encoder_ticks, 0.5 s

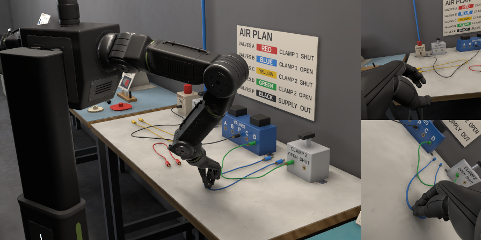R joints 51 87 -128 129 -26 -58 126, 231 -361 14, 0 0 -100, 95 -32 0, 0, tips 13 35 106, 20 39 104, 7 42 106, -8 34 52, -18 33 47. L joints 101 105 -135 107 155 -30 -56, 362 379 151, 4 -59 -81, -97 17 -17, 24, tips 13 -21 104, 20 -58 105, 6 -58 105, -8 -34 55, -18 -33 50. Torso joints 862. Base. Camera -903 -1084 688, 77 56 -32, 57 -82 -5
2623,3033,592,3520,1752,1390,3486,0,13,35,106,20,39,104,7,42,106,-8,34,52,-18,33,47,3198,3239,509,3265,3806,1712,1410,24,13,-21,104,20,-58,105,6,-58,105,-8,-34,55,-18,-33,50,862,0,0,2048

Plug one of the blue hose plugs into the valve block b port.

2586,3081,569,3508,1651,1424,3539,0,14,53,99,18,33,102,5,33,102,-8,35,48,-18,34,44,3196,3239,511,3266,3805,1712,1412,24,13,-21,104,20,-58,105,6,-58,105,-8,-34,55,-18,-33,49,861,0,0,2048
